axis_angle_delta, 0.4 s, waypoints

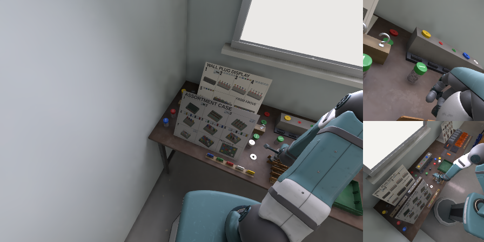R 470 -229 85, 8 8 -99, 76 -64 1, 29, tips 16 16 107, 16 77 107, 6 44 74. Base. Camera 11 188 910, 56 12 -82, 21 -98 0

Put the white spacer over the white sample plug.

position: -0.6 8.3 -3.4; rotation: 0.42 -0.29 0.86 5.9; gripper: 2.9; thumb: 0.0 0.0 0.0; index: 0.0 0.0 0.0; middle: 0.0 0.0 0.0
base: 0.0 0.0 0.0
